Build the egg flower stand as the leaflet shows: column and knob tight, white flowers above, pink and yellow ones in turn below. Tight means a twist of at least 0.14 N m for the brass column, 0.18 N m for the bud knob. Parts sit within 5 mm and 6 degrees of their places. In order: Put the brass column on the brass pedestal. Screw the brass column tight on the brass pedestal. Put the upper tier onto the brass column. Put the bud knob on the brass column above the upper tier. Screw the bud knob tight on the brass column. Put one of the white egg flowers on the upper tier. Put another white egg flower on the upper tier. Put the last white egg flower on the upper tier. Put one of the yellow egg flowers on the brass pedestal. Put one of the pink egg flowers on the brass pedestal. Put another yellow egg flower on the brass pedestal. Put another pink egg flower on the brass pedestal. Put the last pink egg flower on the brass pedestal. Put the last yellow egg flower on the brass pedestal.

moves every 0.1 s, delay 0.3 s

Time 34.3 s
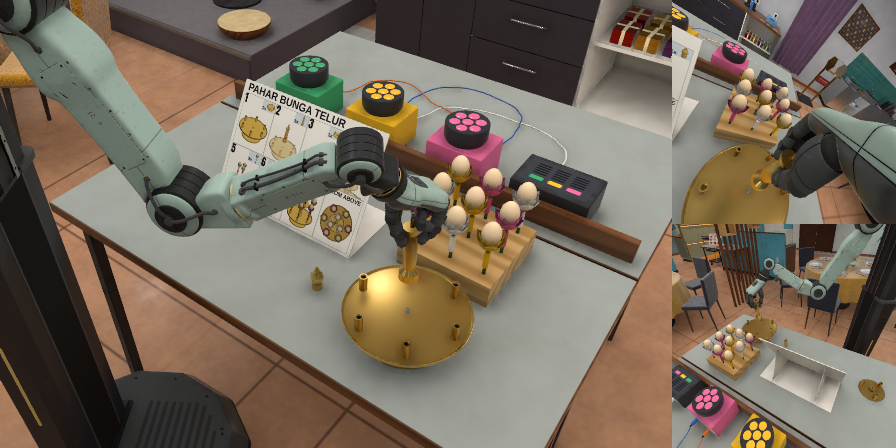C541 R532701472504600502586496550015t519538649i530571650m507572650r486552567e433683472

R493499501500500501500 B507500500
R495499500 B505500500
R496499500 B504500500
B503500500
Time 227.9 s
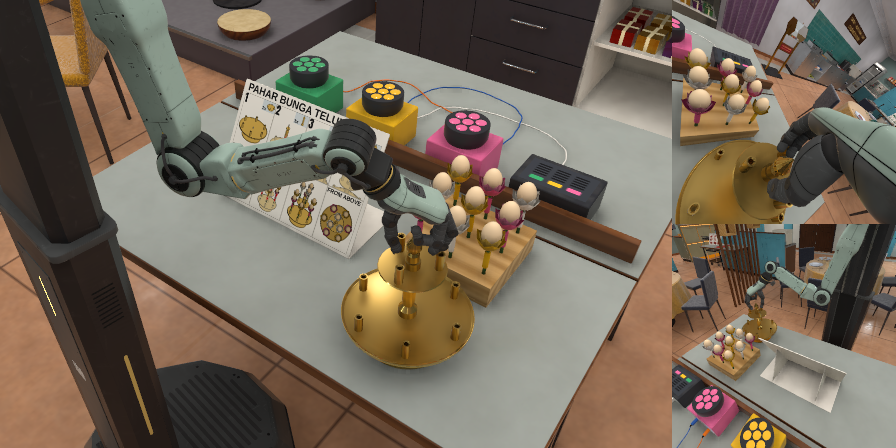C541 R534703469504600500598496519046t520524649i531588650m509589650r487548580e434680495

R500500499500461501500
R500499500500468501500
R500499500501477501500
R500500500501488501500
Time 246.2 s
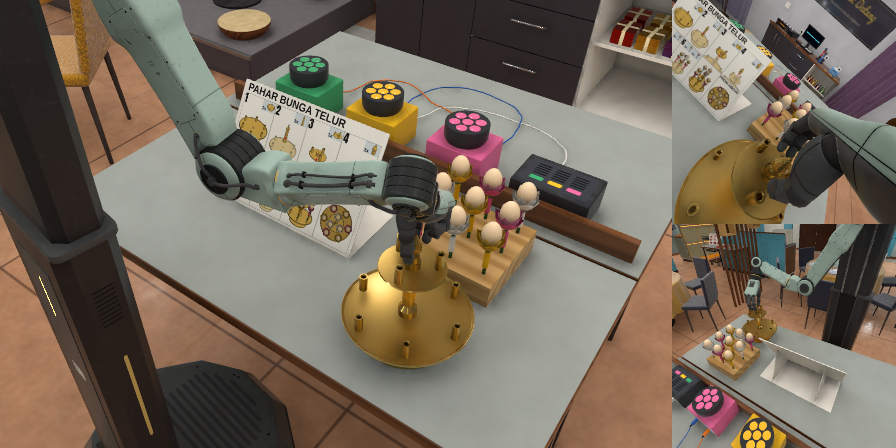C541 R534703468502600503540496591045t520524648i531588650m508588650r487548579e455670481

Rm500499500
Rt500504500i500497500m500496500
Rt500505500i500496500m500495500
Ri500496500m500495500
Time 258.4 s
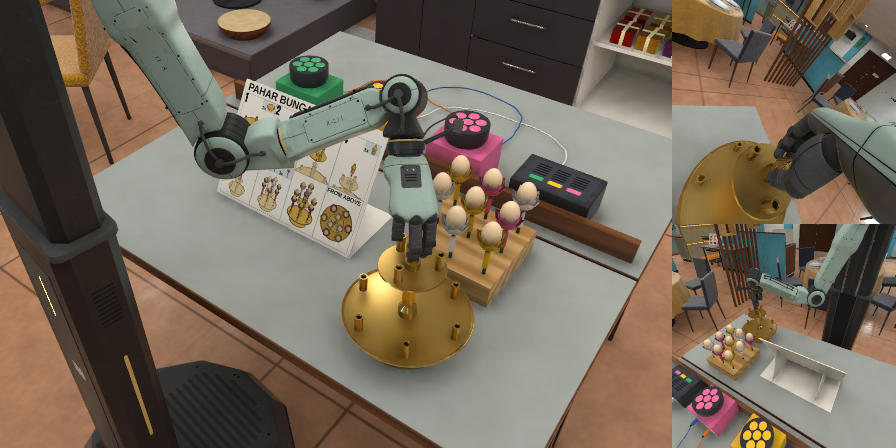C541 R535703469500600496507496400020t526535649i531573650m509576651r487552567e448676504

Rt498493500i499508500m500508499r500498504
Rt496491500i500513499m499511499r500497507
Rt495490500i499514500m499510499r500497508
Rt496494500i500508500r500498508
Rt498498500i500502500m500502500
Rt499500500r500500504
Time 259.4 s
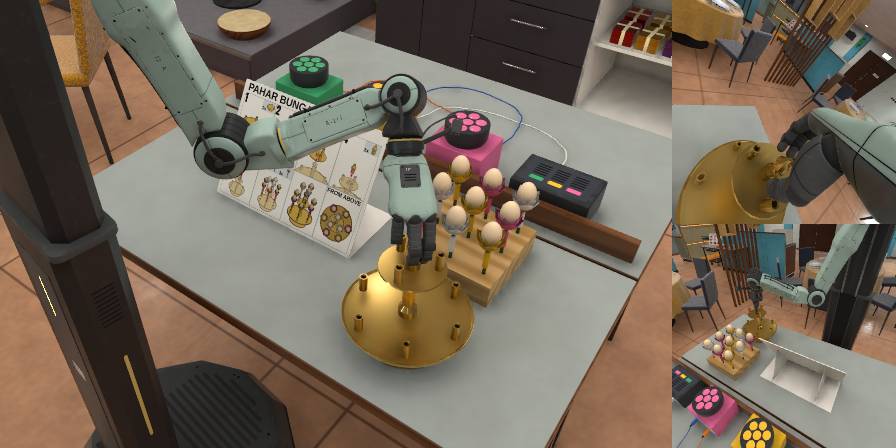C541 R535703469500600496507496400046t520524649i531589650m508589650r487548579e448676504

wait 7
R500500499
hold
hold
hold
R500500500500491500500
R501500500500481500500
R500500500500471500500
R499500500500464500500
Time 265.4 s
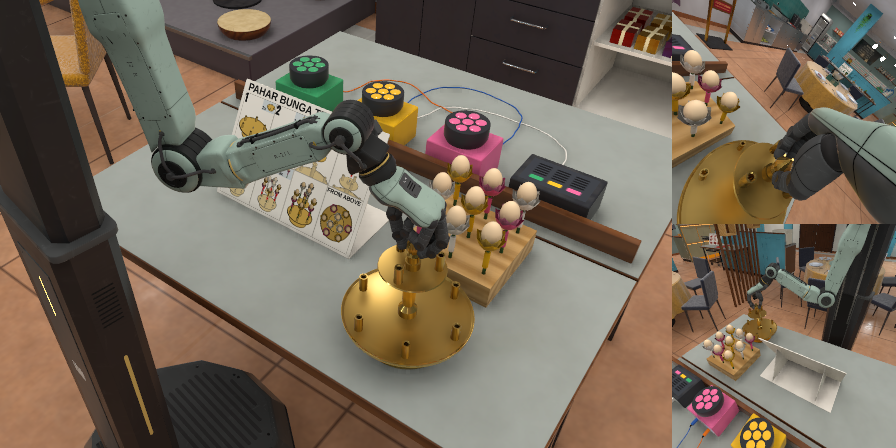C541 R534703469504600499592496462018t517536648i531572650m508575649r487552567e430681501

hold
Rt510532487m499484493
hold
hold
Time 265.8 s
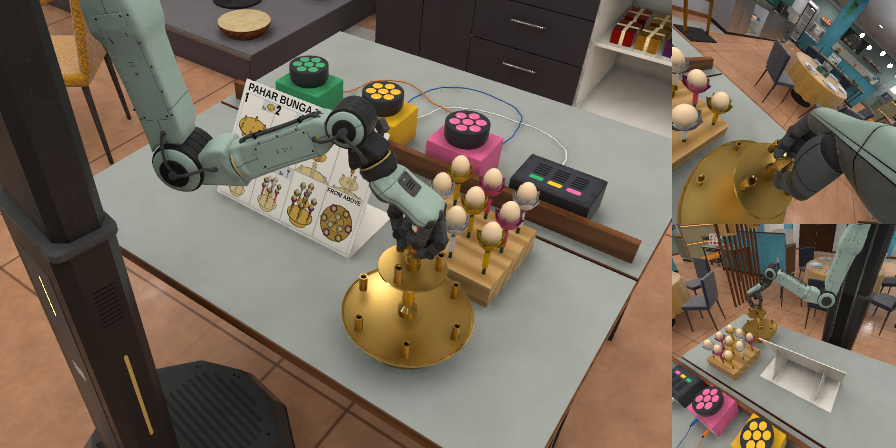C541 R534703469503600498589496454017t515537648i532571649m508575649r487552567e430681501

Rt505517495i498492497m500492497
Rt499500500i500499500m501500500
Ri500501500m500501500
Rt500499500
Ri500501500m500501500
Ri500501500m500502500
Rt500497499i500505499m500505500r500500501
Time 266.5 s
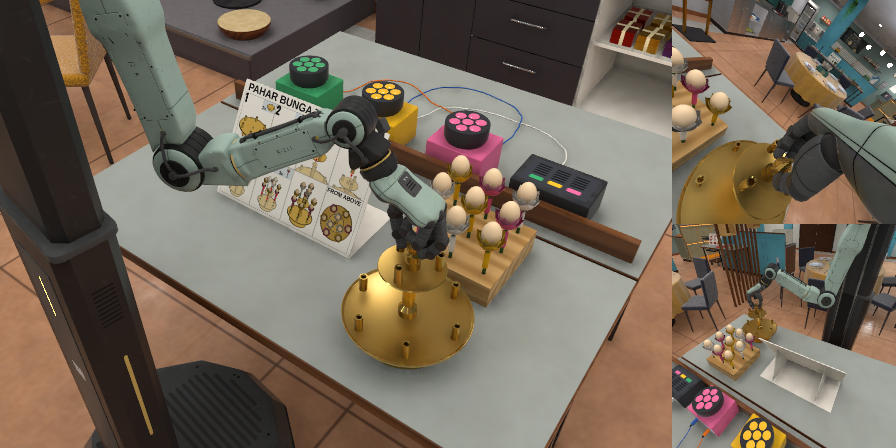C541 R534703469503600498589496454021t515534648i532573650m508576649r487552567e430681501

Rt502493500i500511500m500509501r500498505
Rt504488500i498515500m500511500r500497508
Rt503489501i499513501m500512501r500497508
Rt502491500i499510500m500510500r500499506
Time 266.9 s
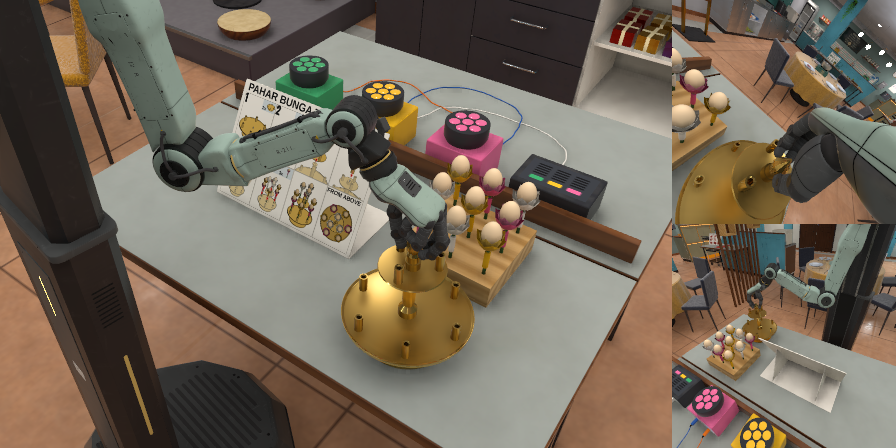C541 R534703469503600498588496453026t515533648i532576649m508580649r487552568e430681501

Rt501495500m500506500r500499504
Rm500502500r500500503
hold
Rm500499500
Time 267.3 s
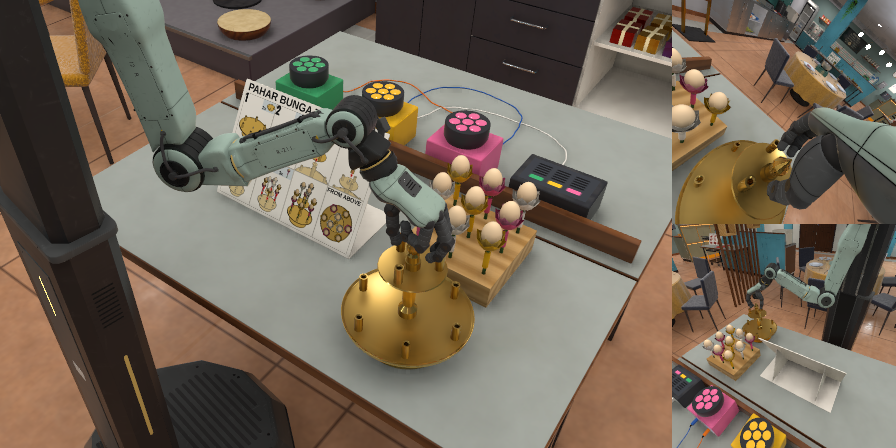C541 R534703469503600498588496453053t519520648i531592650m508593650r487549577e430681501

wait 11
R500493500t500499500i500501500m500501500
R500486500
R500478500500499500500
R502474502500498500500
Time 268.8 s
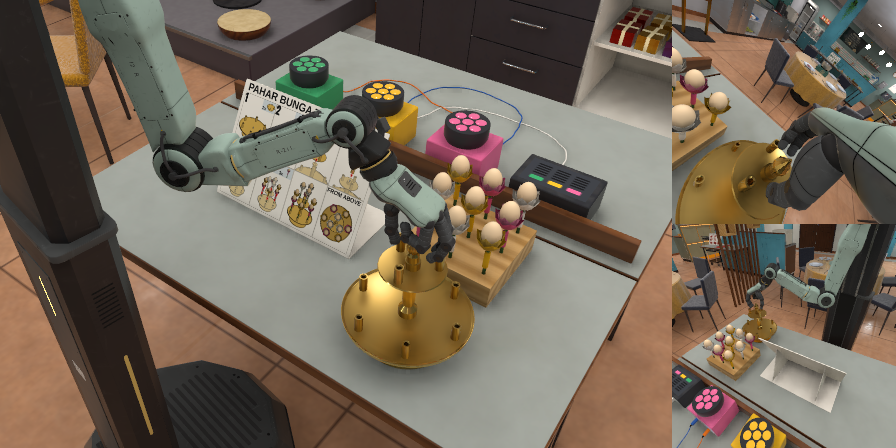C541 R534703469503600498588496454056t519518648i531594650m508594650r487549579e430681501

R509484512500495500500
R516497522500492500500
R518501527500492500500
R518499528500494500500
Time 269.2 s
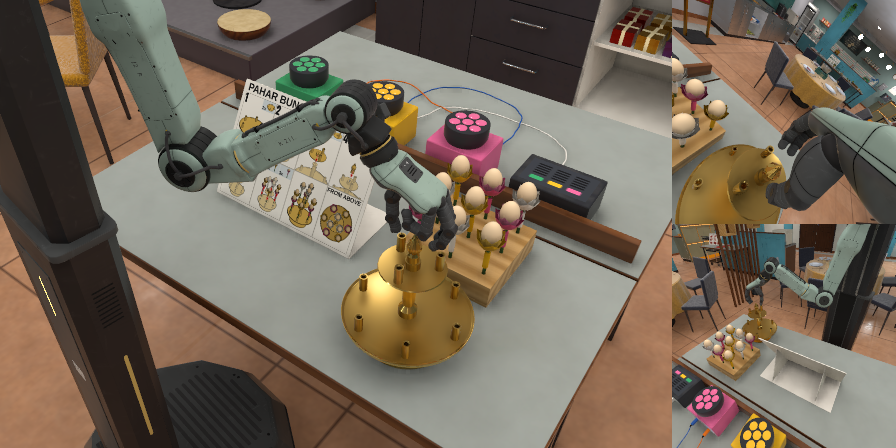C541 R534694469504600498589496455058t519518648i531595650m508595650r487549579e434681500

R518498528500495500500
R519498528501494500500
R518500527501493500500
R517501527500493500500
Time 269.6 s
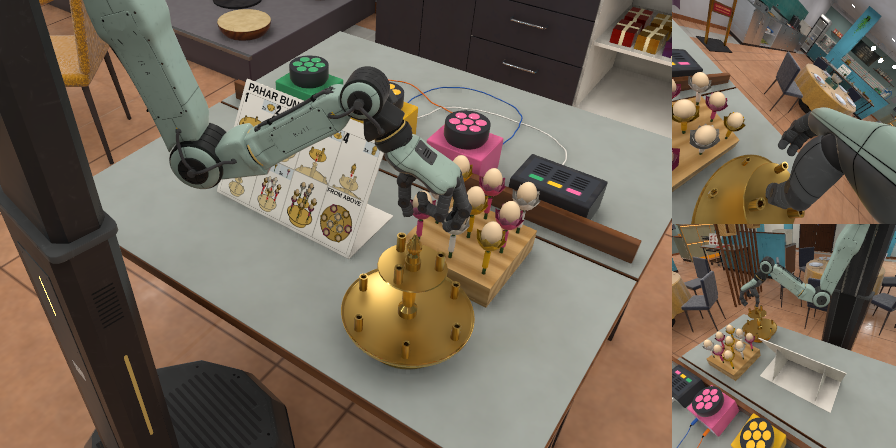C541 R542693480504600498593496465058t519518648i531595650m508595650r487549579e439679501

R517505527500494499500
R517509527500494499500
R516513526501494500500
R515515524501495500500
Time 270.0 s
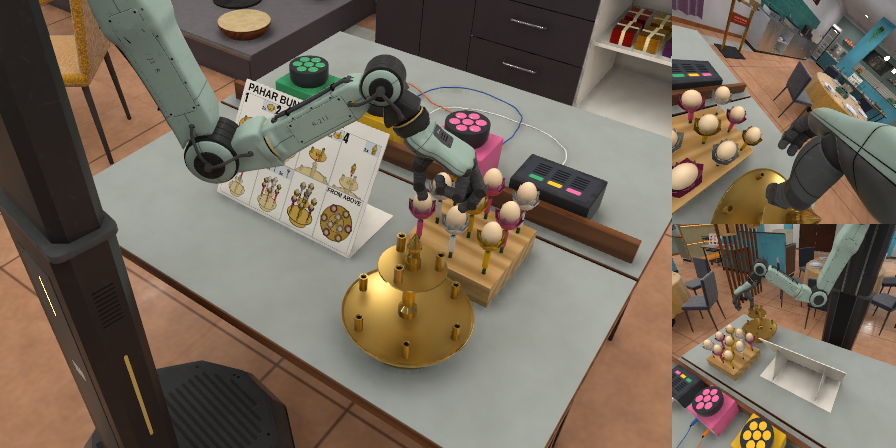C541 R550693492503600498596497474058t519518648i531595650m508595650r487549579e445678503

R514518522500495499500
R512521521500494499500
R510525516501495499500
R507529511501496499500
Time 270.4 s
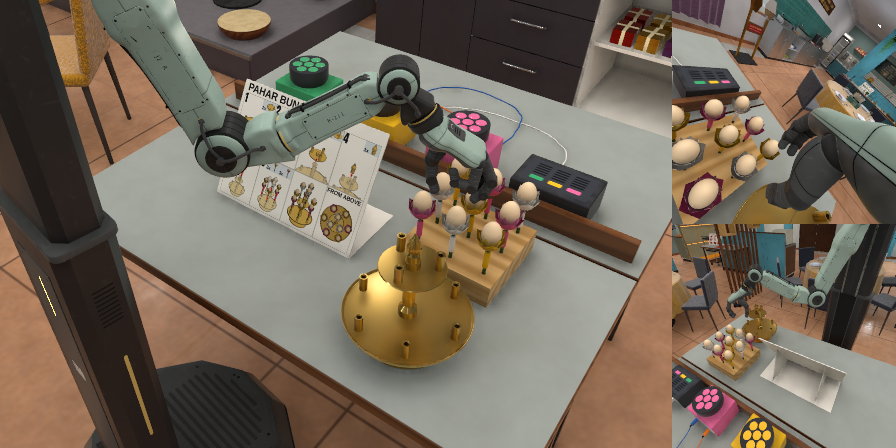C541 R557698503503600499598497482058t519518648i531595650m508595650r487549579e448676506

R503531505
R500530501
R499525499
R499519499
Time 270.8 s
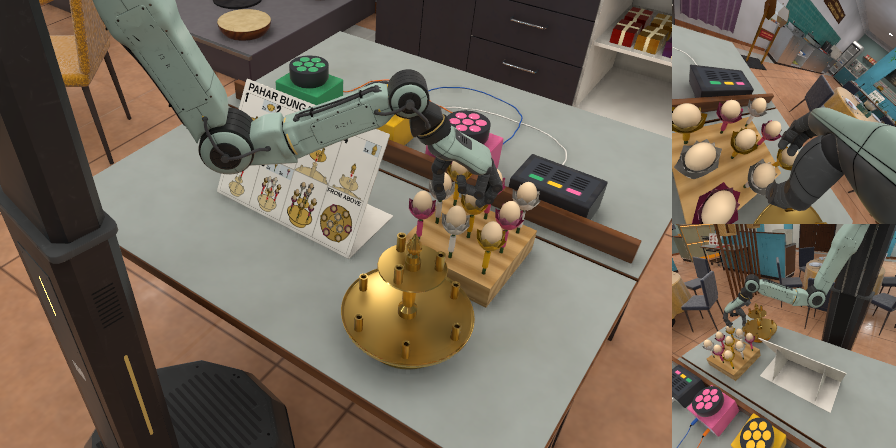C541 R562709510503600499599496490058t519518648i531595650m508595650r487549579e449676507

R499510499
hold
hold
hold
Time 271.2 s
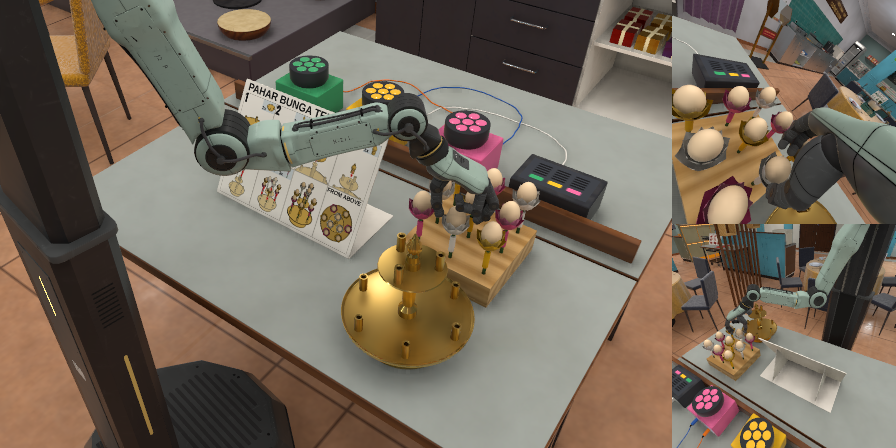C541 R562720511504600500599496490058t519518648i531595650m508595650r487549579e447677507

hold
R500501501t500501500m500499500
Rt500504500i500496500m500496500
Rt500505500i500495500m500495500
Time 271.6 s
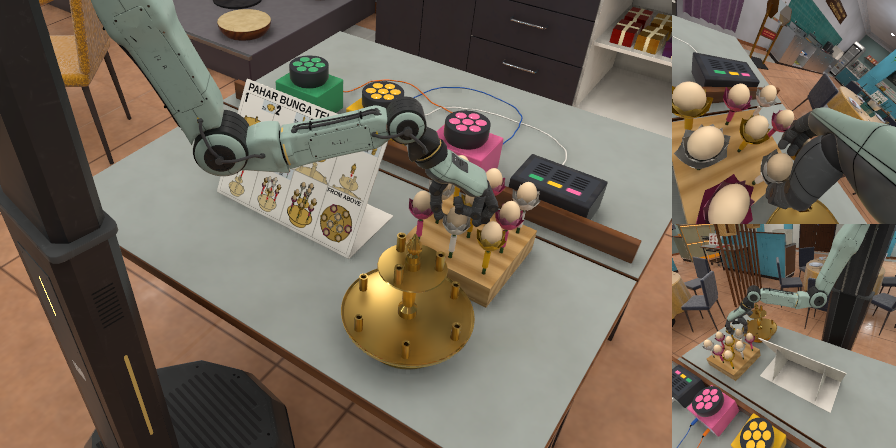C541 R562721510504600500599496490058t519518648i531595650m508595650r487549579e447677507

Rm500495500
Rt500499500i500495500m500499500
Rt500502500i500499500m500499499
Rt500506500i499499500m500498499r500500498
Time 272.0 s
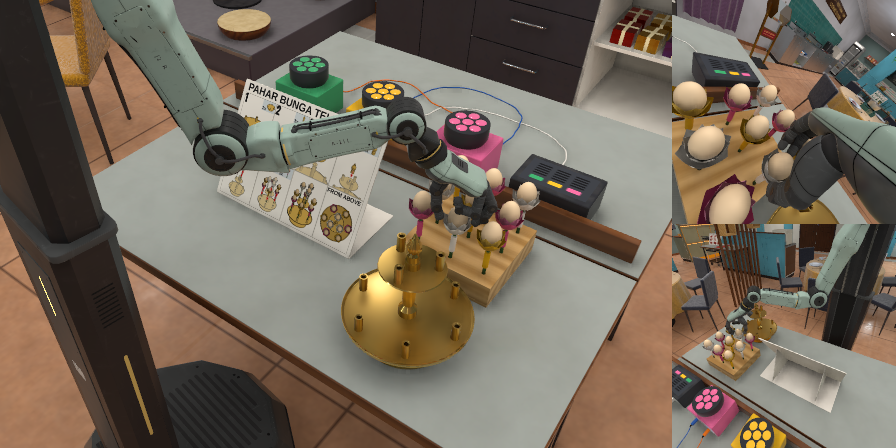C541 R562721511504600500599496490052t519520648i531592650m508592650r487549579e447677507

Rt501508500r500500496
Ri499498500m500497500
Ri500496500m500496500r500500496
Rt500506499
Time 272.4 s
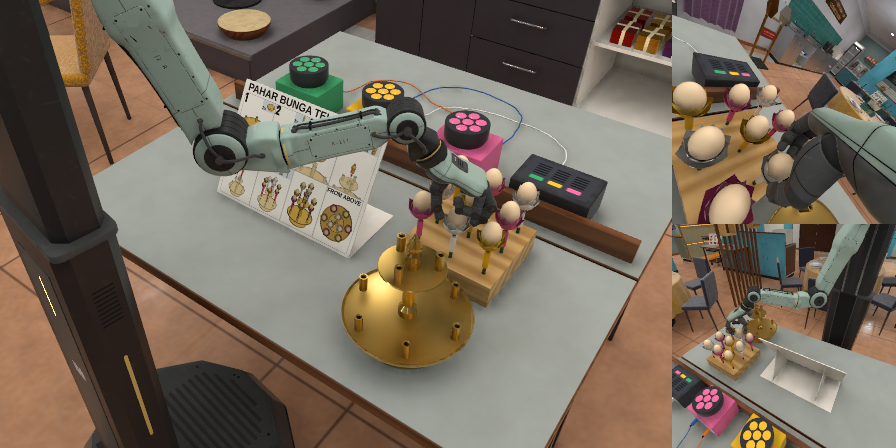C541 R562721511504600500599496490051t519520649i531590650m508590649r487549579e447677507

Rr500501497
hold
R499501500
hold
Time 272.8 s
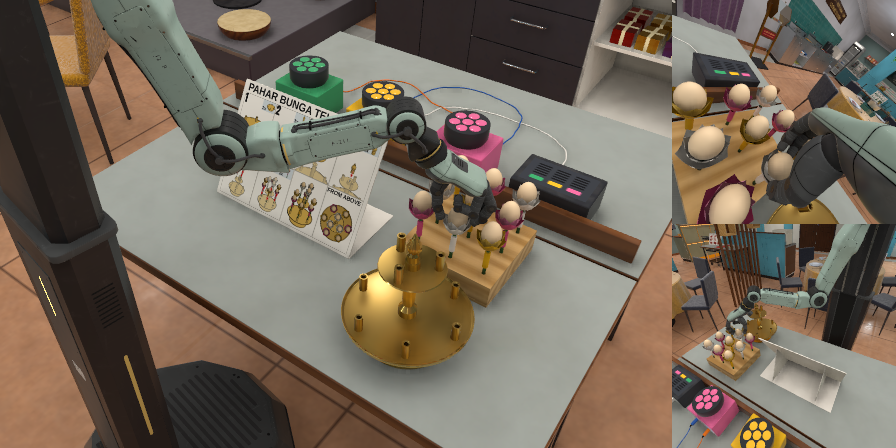C541 R562721511504600500599496490049t520521649i531590650m508590650r487549574e447677507

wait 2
R500500500
R500499500
R499497500
R499496500
R499496500t500507499i500496499m500496499
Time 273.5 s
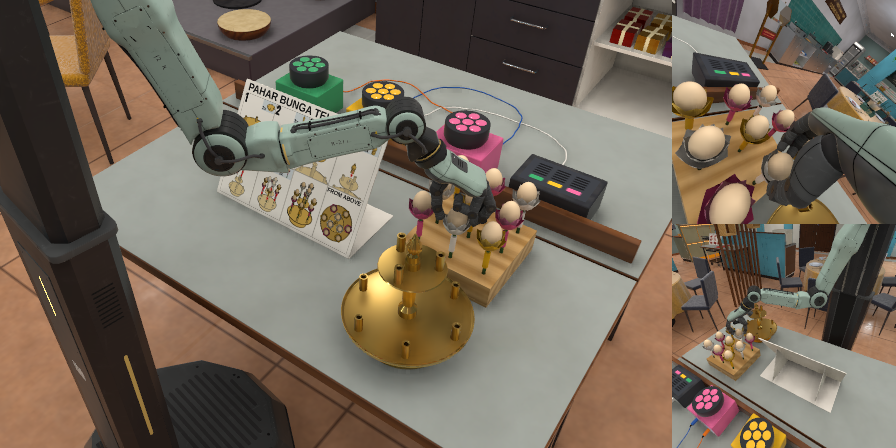C541 R562721511504600500599496490049t519521649i531590650m508590650r487550572e446677507

R499495500m500496499
R499496500i500496499
R499498500
R500499500t500503500i500498500m500498500
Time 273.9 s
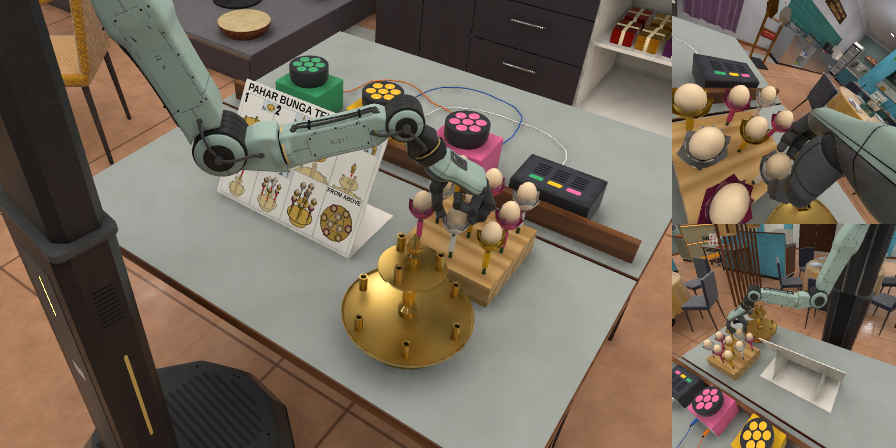C541 R561720511504600500599496490044t519525648i531588650m508587650r487550572e446677507

hold
Rt500503500i500498500m500498500
Rm500498500r500500499
hold
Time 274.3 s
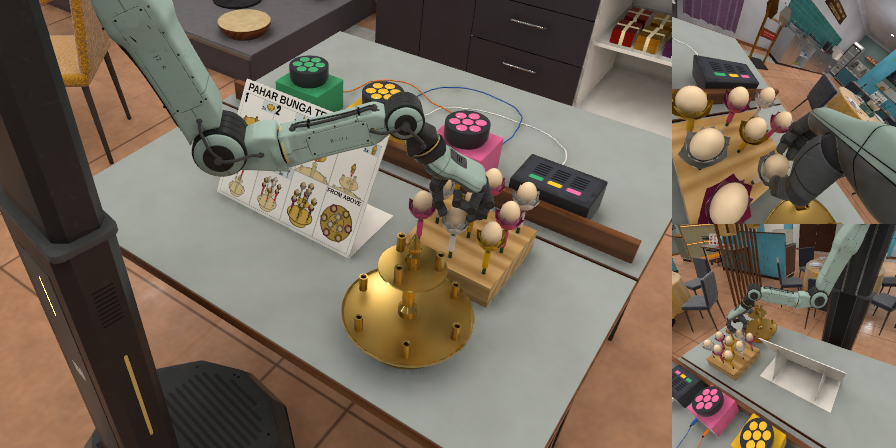C541 R561719511504600500599496490037t519529648i531585649m508584649r487550572e446677507

Rt500501500r500501499
Rt500499500i500501500m500499500
Rt500495501i500505501m500504501r500500502
Rt500487501i500512501m500512501r500498506
Rt500483501i500516501m500517501r500498508
Rt500485500m500513500
Rt500492500
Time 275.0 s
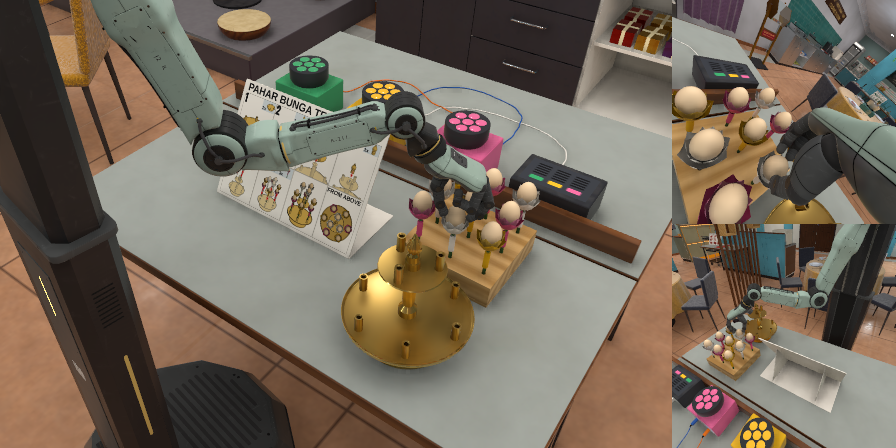C541 R561718511504600500599496490038t519528648i531586650m508585650r487550572e446677507

hold
hold
hold
hold
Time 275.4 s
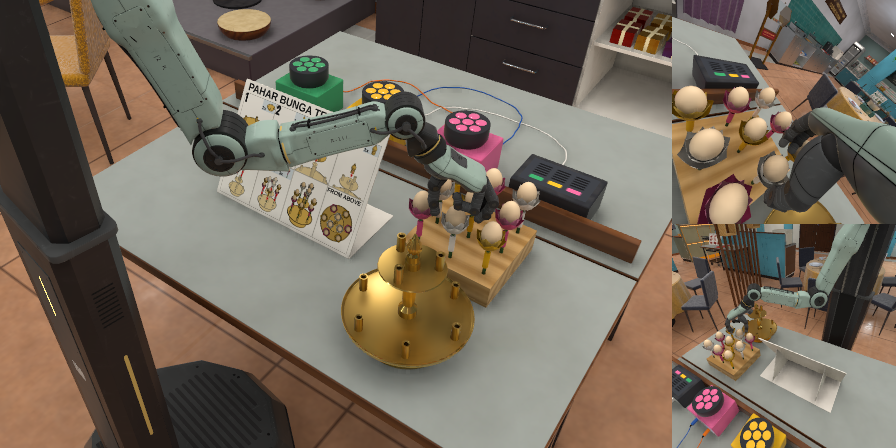C541 R561719511504600500599496490069t519512649i531600650m508600650r487548579e446677507

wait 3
R500502500
R500504500
R500507501
R500509501
R500510500
R500509500
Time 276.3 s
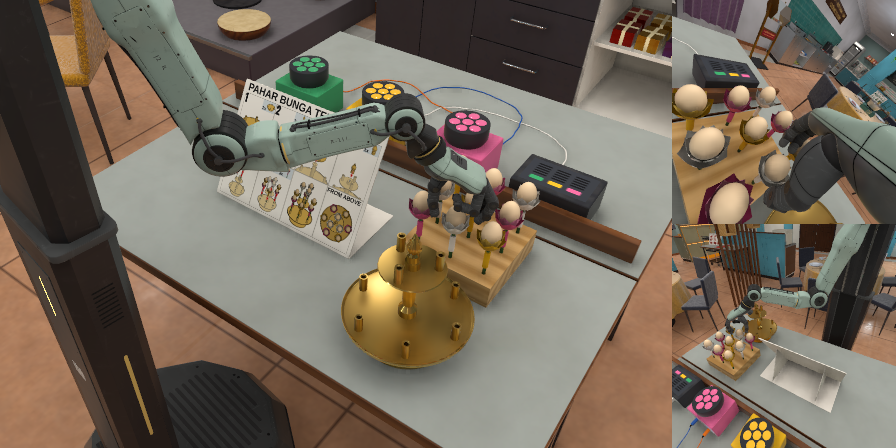C541 R561720511504600500599496490069t519511649i531600650m508600650r487548579e446677507

R500507500
R500505500
hold
hold
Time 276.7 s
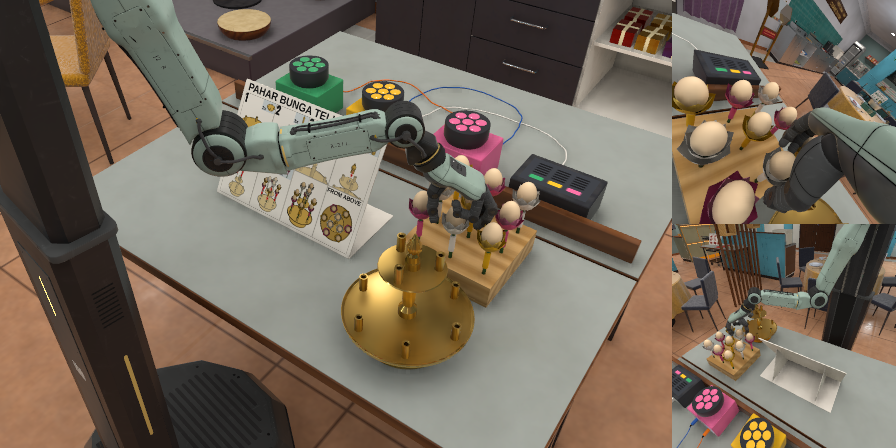C541 R561724511504600500599496490069t519511649i531600650m508600650r487548579e446677507

hold
Rt500506500i500497500m500496500
Rt500507500i500496500m500495500
Rm500495500
Rt500504500i500495500m500494500
